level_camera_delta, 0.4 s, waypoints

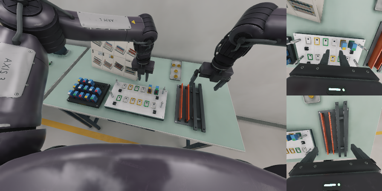R 300 402 317, -1 100 0, 97 1 -23, 110. L -1 452 410, 0 100 0, 97 0 -23, 31. Base. Camera 604, 0 84 54, 100 0 0

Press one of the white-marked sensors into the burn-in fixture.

R499500500500500500500 L347500522500500500500
